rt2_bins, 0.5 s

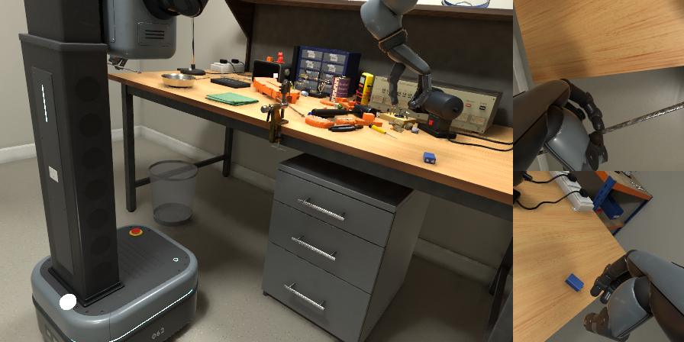R 406 -667 902, -1 0 -100, 43 -90 -1, 24, tips 17 27 123, 25 67 124, 6 67 125, -14 67 121. L 327 521 813, -72 -22 -66, -48 -53 70, 0, tips 17 -37 107, 24 -53 109, 6 -45 64, -14 -43 57. Camera -538 -928 1044, 74 55 -38, 62 -78 10

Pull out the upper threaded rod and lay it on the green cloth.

0 193 174 136 128 129 165 193 128 128 128 128 128 128 128 128 128 128 128 128 216 128 153 125 132 72 255 128 128 128 128 128 128 128 128 128 128 128 128
